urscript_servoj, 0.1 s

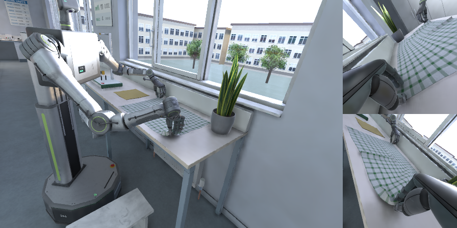R joints 41 15 73 56 -96 -61, 710 -170 894, 1 8 -100, 18 98 8, 0, tips 17 46 149, 26 63 150, 4 63 150, -15 57 145, -33 60 130. L joints -3 60 98 88 -50 -39, 536 525 873, 17 -12 -98, -80 56 -20, 24, tips 18 -35 148, 25 -77 149, 5 -77 149, -15 -77 145, -32 -80 130. Torso joints 771. Camera 738 -1000 1380, -4 91 -41, 99 8 9
servoj([0.7197, 0.2633, 1.2797, 0.9831, -1.6694, -1.0695]) # right
rq_move(255) # right
set_thumb([0.017, 0.046, 0.149]) # right
set_index([0.026, 0.063, 0.150]) # right
set_middle([0.004, 0.063, 0.150]) # right
set_ring([-0.015, 0.057, 0.145]) # right
set_little([-0.033, 0.060, 0.130]) # right
servoj([-0.0446, 1.0396, 1.7129, 1.5287, -0.8732, -0.6769]) # left
rq_move(201) # left
set_thumb([0.018, -0.035, 0.148]) # left
set_index([0.025, -0.077, 0.149]) # left
set_middle([0.005, -0.077, 0.149]) # left
set_ring([-0.015, -0.077, 0.145]) # left
set_little([-0.032, -0.080, 0.130]) # left
set_torso([0.771])

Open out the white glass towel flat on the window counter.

servoj([0.7036, 0.2988, 1.3199, 0.9531, -1.6478, -0.9779]) # right
set_thumb([0.024, 0.092, 0.126]) # right
set_index([0.023, 0.036, 0.139]) # right
set_middle([0.006, 0.050, 0.143]) # right
set_ring([-0.015, 0.058, 0.144]) # right
servoj([-0.0448, 1.0376, 1.7104, 1.5302, -0.8717, -0.6815]) # left
rq_move(198) # left
set_thumb([0.017, -0.033, 0.149]) # left
set_little([-0.033, -0.079, 0.130]) # left
